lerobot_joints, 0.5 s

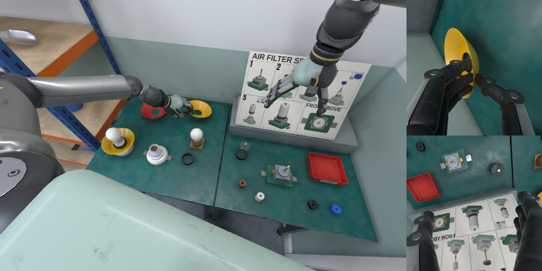R joints 119 18 -107 88 -84 28 67, 557 -89 1113, 0 0 -100, 0 100 0, 126, tips 0 -75 145, 23 74 147, 0 74 147, -23 74 147. L joints 70 67 -96 97 -27 -4 78, 621 311 859, 53 -37 -77, -63 44 -64, 0, tips 0 8 143, 23 -9 147, 0 -6 146, -23 -9 146. Torso joints 758. Base. Camera 122 29 1473, 53 21 -82, 37 -93 0
{"right_j1.pos": 119.2, "right_j2.pos": 18.3, "right_j3.pos": -107.5, "right_j4.pos": 88.0, "right_j5.pos": -83.5, "right_j6.pos": 27.7, "right_j7.pos": 67.1, "right_grip.pos": 100, "right_thumb_x.pos": 0.0, "right_thumb_y.pos": -75.3, "right_thumb_z.pos": 145.1, "right_index_x.pos": 23.0, "right_index_y.pos": 73.6, "right_index_z.pos": 146.7, "right_middle_x.pos": 0.0, "right_middle_y.pos": 73.6, "right_middle_z.pos": 146.7, "right_ring_x.pos": -23.0, "right_ring_y.pos": 73.6, "right_ring_z.pos": 146.7, "left_j1.pos": 70.2, "left_j2.pos": 66.9, "left_j3.pos": -96.2, "left_j4.pos": 97.2, "left_j5.pos": -26.7, "left_j6.pos": -4.1, "left_j7.pos": 78.2, "left_grip.pos": 0, "left_thumb_x.pos": 0.0, "left_thumb_y.pos": 8.2, "left_thumb_z.pos": 143.2, "left_index_x.pos": 23.0, "left_index_y.pos": -9.1, "left_index_z.pos": 146.8, "left_middle_x.pos": 0.0, "left_middle_y.pos": -5.6, "left_middle_z.pos": 145.5, "left_ring_x.pos": -23.0, "left_ring_y.pos": -8.7, "left_ring_z.pos": 146.5, "t1.pos": 758.1, "forward.pos": 0.0, "left.pos": 0.0, "turn_left.pos": 0.0}

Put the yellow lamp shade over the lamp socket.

{"right_j1.pos": 119.2, "right_j2.pos": 18.3, "right_j3.pos": -107.5, "right_j4.pos": 88.0, "right_j5.pos": -83.5, "right_j6.pos": 27.7, "right_j7.pos": 67.1, "right_grip.pos": 100, "right_thumb_x.pos": 0.0, "right_thumb_y.pos": -75.3, "right_thumb_z.pos": 145.1, "right_index_x.pos": 23.0, "right_index_y.pos": 73.6, "right_index_z.pos": 146.8, "right_middle_x.pos": 0.0, "right_middle_y.pos": 73.6, "right_middle_z.pos": 146.8, "right_ring_x.pos": -23.0, "right_ring_y.pos": 73.6, "right_ring_z.pos": 146.8, "left_j1.pos": 67.9, "left_j2.pos": 73.6, "left_j3.pos": -95.3, "left_j4.pos": 103.2, "left_j5.pos": -20.1, "left_j6.pos": -3.3, "left_j7.pos": 76.8, "left_grip.pos": 0, "left_thumb_x.pos": 0.0, "left_thumb_y.pos": -11.2, "left_thumb_z.pos": 132.3, "left_index_x.pos": 23.0, "left_index_y.pos": 5.8, "left_index_z.pos": 139.9, "left_middle_x.pos": 0.0, "left_middle_y.pos": 4.8, "left_middle_z.pos": 140.6, "left_ring_x.pos": -23.0, "left_ring_y.pos": 4.5, "left_ring_z.pos": 140.3, "t1.pos": 758.2, "forward.pos": 0.1, "left.pos": 0.0, "turn_left.pos": 0.0}
